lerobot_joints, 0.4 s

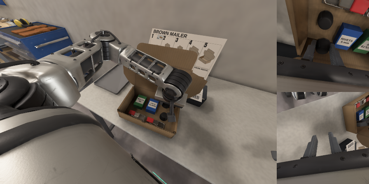R joints 63 80 -56 125 -67 79 -139, 330 -225 1011, -2 49 -87, -5 87 49, 30. L joints 86 31 -98 122 62 -89 106, 392 87 913, 33 7 -94, -22 97 0, 35. Torso joints 415. Base. Head 36 48. Camera 104 46 1286, 54 39 -74, 59 -81 0
{"right_j1.pos": 62.9, "right_j2.pos": 79.8, "right_j3.pos": -55.6, "right_j4.pos": 125.4, "right_j5.pos": -67.3, "right_j6.pos": 79.1, "right_j7.pos": -139.3, "right_grip.pos": 27, "left_j1.pos": 85.7, "left_j2.pos": 30.9, "left_j3.pos": -98.0, "left_j4.pos": 122.3, "left_j5.pos": 62.2, "left_j6.pos": -88.7, "left_j7.pos": 106.4, "left_grip.pos": 32, "t1.pos": 414.9, "forward.pos": 0.0, "left.pos": 0.0, "turn_left.pos": 0.0, "pan.pos": 36.0, "tilt.pos": 47.9}

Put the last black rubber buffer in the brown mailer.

{"right_j1.pos": 63.0, "right_j2.pos": 79.8, "right_j3.pos": -55.6, "right_j4.pos": 125.4, "right_j5.pos": -67.2, "right_j6.pos": 79.1, "right_j7.pos": -139.3, "right_grip.pos": 27, "left_j1.pos": 83.2, "left_j2.pos": 30.2, "left_j3.pos": -101.3, "left_j4.pos": 120.3, "left_j5.pos": 58.1, "left_j6.pos": -85.7, "left_j7.pos": 107.1, "left_grip.pos": 0, "t1.pos": 414.4, "forward.pos": 0.0, "left.pos": 0.0, "turn_left.pos": 0.0, "pan.pos": 36.1, "tilt.pos": 47.9}
